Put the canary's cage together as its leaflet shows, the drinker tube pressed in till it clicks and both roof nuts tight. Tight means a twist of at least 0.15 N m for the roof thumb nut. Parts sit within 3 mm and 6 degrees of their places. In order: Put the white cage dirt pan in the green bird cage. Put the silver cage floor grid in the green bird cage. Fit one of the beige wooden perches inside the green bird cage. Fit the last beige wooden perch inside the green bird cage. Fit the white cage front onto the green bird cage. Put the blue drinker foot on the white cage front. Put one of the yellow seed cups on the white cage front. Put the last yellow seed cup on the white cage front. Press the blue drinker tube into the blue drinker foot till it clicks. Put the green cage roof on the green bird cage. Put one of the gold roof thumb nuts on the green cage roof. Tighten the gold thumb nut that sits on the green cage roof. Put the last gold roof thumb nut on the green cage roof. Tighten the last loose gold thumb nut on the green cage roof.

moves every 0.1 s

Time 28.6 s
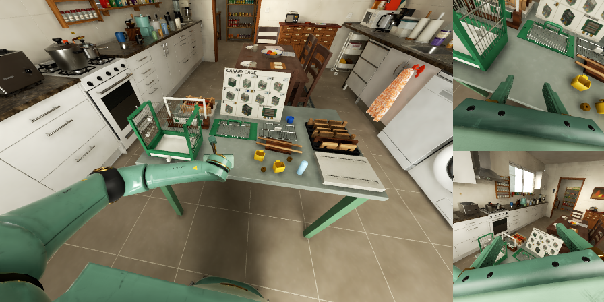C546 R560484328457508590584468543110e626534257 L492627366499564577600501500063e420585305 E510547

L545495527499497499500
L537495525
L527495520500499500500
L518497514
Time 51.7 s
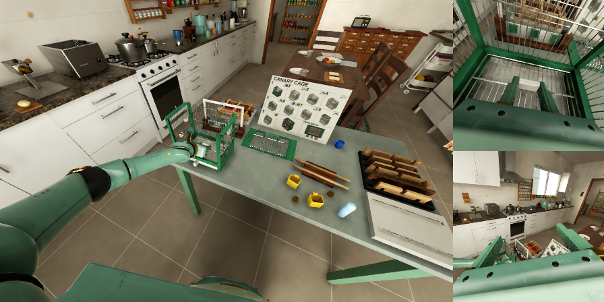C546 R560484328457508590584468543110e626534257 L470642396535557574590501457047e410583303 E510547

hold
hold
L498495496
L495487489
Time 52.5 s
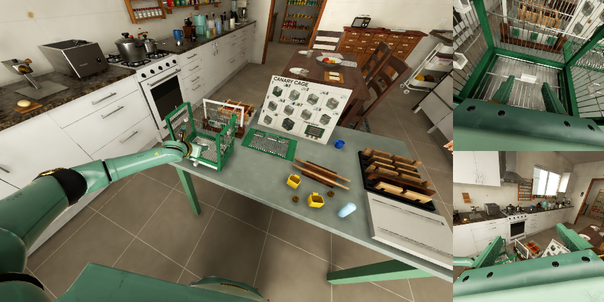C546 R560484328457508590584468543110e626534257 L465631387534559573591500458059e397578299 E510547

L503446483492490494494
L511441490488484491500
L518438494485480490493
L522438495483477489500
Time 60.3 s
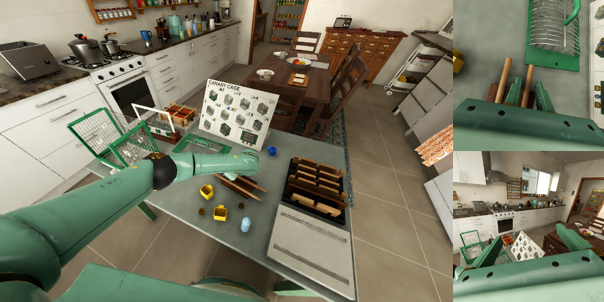C546 R560484328457508590584468543110e626534257 L496649362466582545555478581027e453578310 E510547

L497506503
hold
hold
L500499500
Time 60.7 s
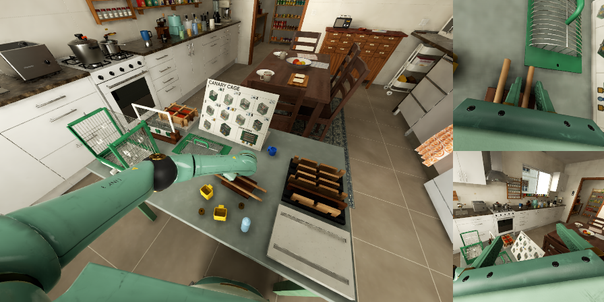C546 R560484328457508590584468543110e626534257 L495651363467582546555478580027e453578310 E510547

L500499500501500500472
hold
hold
hold
L500499500
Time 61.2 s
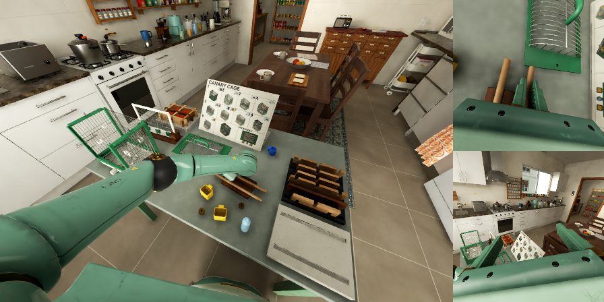C546 R560484328457508590584468543110e626534257 L495651363467582546555477580011e453579310 E510547

L500492500
L500484499
L500479499
L500478500499500500500
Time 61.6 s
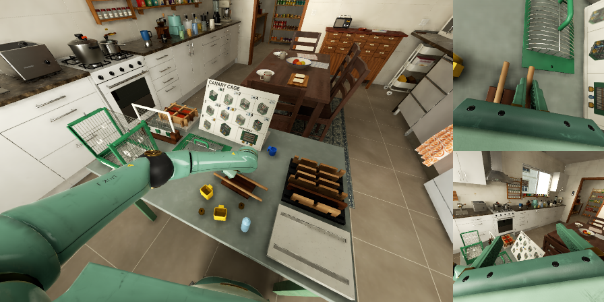C546 R560484328457508590584468543110e626534257 L496644363467582546555477580011e451577311 E510547

L500481500
L499486500500500500500
hold
hold
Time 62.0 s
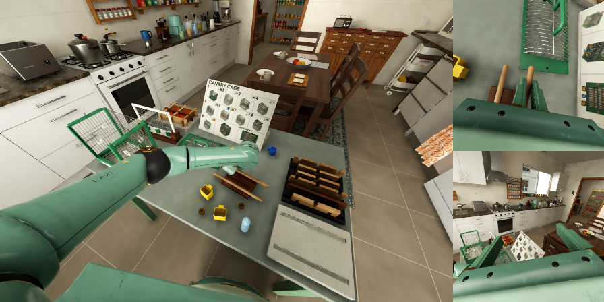C546 R560484328457508590584468543110e626534257 L495640363467582546555477580011e449575313 E510547

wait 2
L500499499
L497493500
L490482502501500499500e485490507
L481468505502499499500
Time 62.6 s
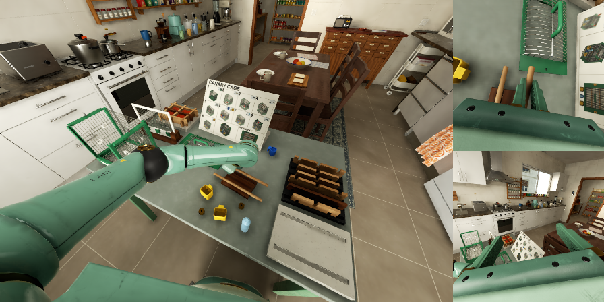C546 R560484328457508590584468543110e626534257 L494637363467582547556477580011e446573314 E510547

L473455507502499498500
L467448508502498498500
L464444509503498498500
L461445510504498498500
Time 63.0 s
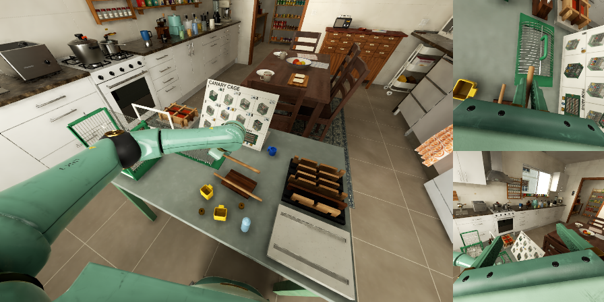C546 R560484328457508590584468543110e626534257 L482617366470581549553472580011e430564318 E510547

L458446511504498498500
L455449512504498498500
L452452513504498498500
L449457513504498498500
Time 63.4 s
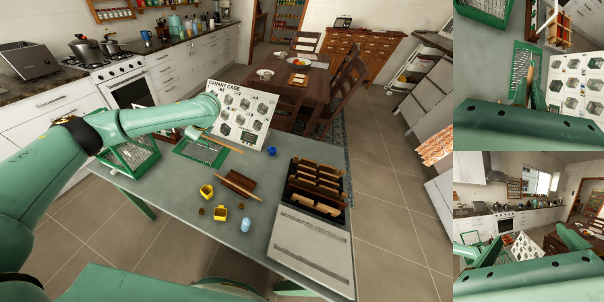C546 R560484328457508590584468543110e626534257 L464596371471579554551465579011e412554317 E510547

L445463514505498497500
L442469515506498497500
L439476516506498497500
L437483516506498497500
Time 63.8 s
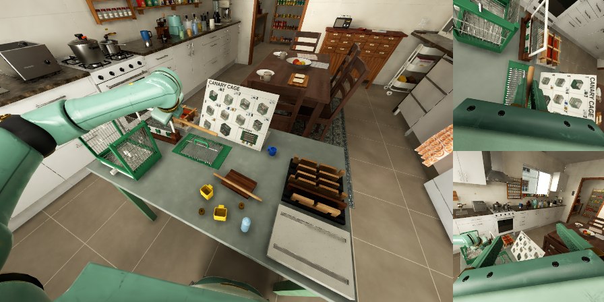C546 R560484328457508590584468543110e626534257 L440583378473576559547457577011e394549309 E510547

L436490516507498496500
L435495516507498496500
L435499516507498496500
L435501517507498497500
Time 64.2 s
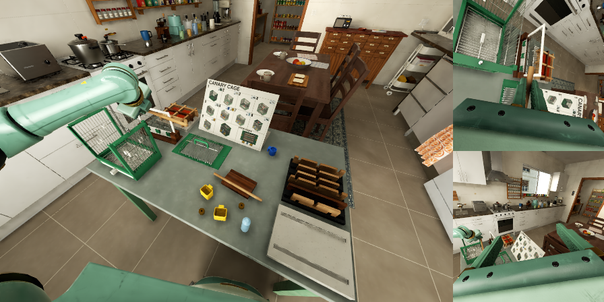C546 R560484328457508590584468543110e626534257 L413580385476572565542448574011e379549296 E510547

L435503517507498497500
L435506516507498496500e482495477
L436508515507498496500e486495481
L437511516507498496500
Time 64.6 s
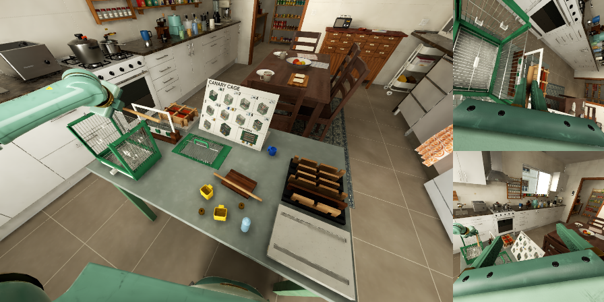C546 R560484328457508590584468543110e626534257 L387582392477567570537439570011e372547287 E510547

L438514516507498497500
L443516514506498497500
L450515512506498497500
L461513509505498498500
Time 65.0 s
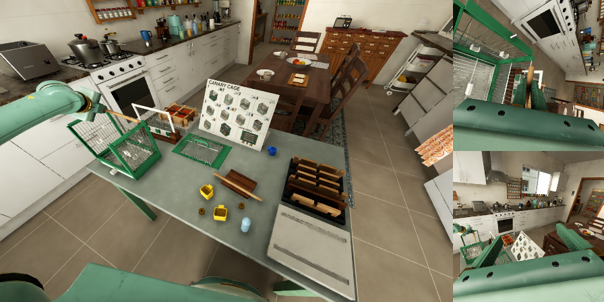C546 R560484328457508590584468543110e626534257 L363588398478562575532432565011e371549285 E510547

L473510506
L485506504501499499500
hold
hold
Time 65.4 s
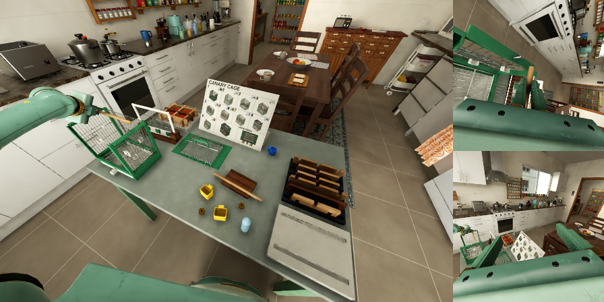C546 R560484328457508590584468543110e626534257 L355591400478560577531430564011e372550286 E510547

hold
hold
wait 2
L500500499
L501501499
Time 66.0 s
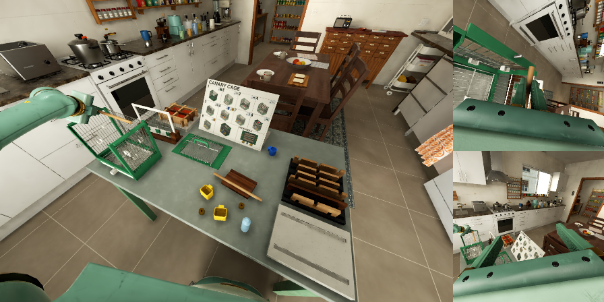C546 R560484328457508590584468543110e626534257 L355591400478560577531430564011e372550286 E510547

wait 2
L500499500
hold
L500501500
L500509501501500501500
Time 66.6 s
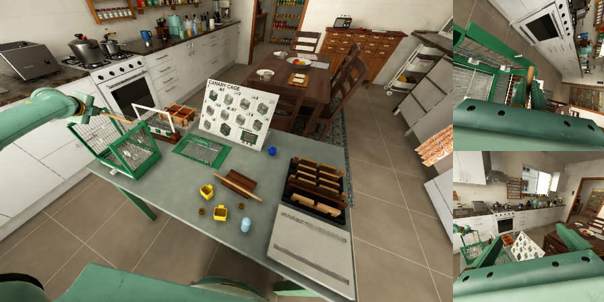C546 R560484328457508590584468543110e626534257 L355592400478560577531430564011e372550286 E510547

L500519502501501503500
L500526502
L500529500500500501500
L500529499
